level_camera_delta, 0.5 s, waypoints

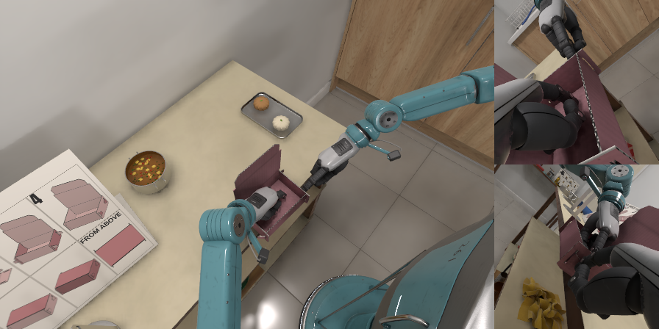R 152 685 348, -31 94 -16, -82 -35 -45, 0, tips 32 78 95, 28 108 122, 5 40 64. L 11 688 260, 6 99 8, -56 10 -82, 0, tips 32 -78 94, 29 -109 122, 6 -41 64. Base. Camera 1511, -5 86 51, 100 5 0

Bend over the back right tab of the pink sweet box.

R482497556503504493500t500500500i502503499m500500500 L497512496495500504500t500500500i498514503m500500500 B500500500
